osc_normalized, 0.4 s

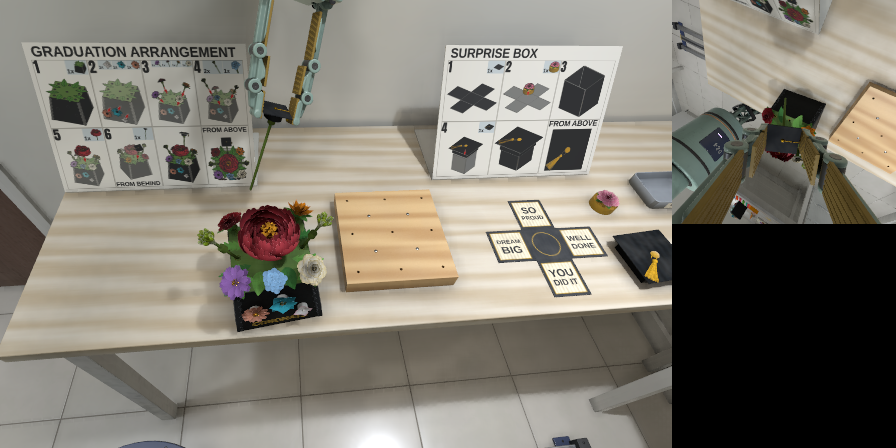R 698 118 293, -54 -21 -81, 76 -55 -36, 50. Base. Camera 340 -270 671, 50 35 -80, 63 -77 6

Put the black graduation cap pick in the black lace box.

[-0.218, 0.025, -0.006, -0.419, -0.130, 0.010, 0.62, 0.000, 0.000, 0.000]
